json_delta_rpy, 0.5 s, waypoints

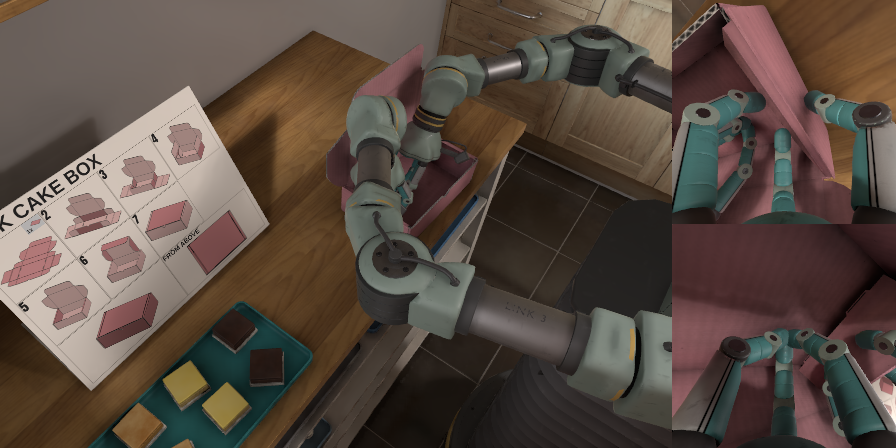R 582 -27 876, 5 43 -90, 10 90 43, 0, tips 0 -2 145, 2 7 147, -7 4 147. L 575 55 905, -1 -14 -99, 4 99 -14, 41, tips 0 30 146, 24 -14 146, -23 -15 146. Base. Camera 246 633 1686, 37 -50 -78, -80 -61 1

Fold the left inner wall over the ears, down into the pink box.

{"right": {"position": {"x": -2.0, "y": 0.6, "z": -7.4}, "rotation": {"roll": -0.2, "pitch": 0.5, "yaw": 0.1}, "grip": 0.23, "thumb": {"thumb_x": 0.0, "thumb_y": 21.9, "thumb_z": -15.4}, "index": {"index_x": -27.6, "index_y": -22.0, "index_z": -26.9}, "middle": {"middle_x": 29.1, "middle_y": -16.7, "middle_z": -24.7}}, "left": {"position": {"x": 9.5, "y": 6.0, "z": -5.3}, "rotation": {"roll": 6.0, "pitch": -0.1, "yaw": 0.1}, "grip": 0.00, "thumb": {"thumb_x": 0.0, "thumb_y": -28.6, "thumb_z": -11.8}, "index": {"index_x": -27.3, "index_y": 17.4, "index_z": -13.3}, "middle": {"middle_x": 25.7, "middle_y": 17.8, "middle_z": -13.5}}, "base": {"forward": 0.1, "left": 0.1, "turn_left": 0.0}}
